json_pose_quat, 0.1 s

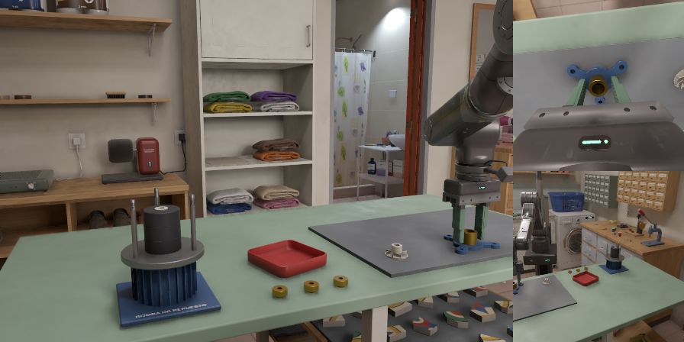R 725 -90 34, 0 0 -100, -35 94 0, 47. Camera -165 350 318, 99 1 -16, 1 -100 -1
{"arm": {"position": [0.725, -0.090, 0.034], "rotation": [0.000, 0.178, -0.984, 0.000], "gripper": 0.047}}

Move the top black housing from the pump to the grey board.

{"arm": {"position": [0.726, -0.090, 0.051]}}
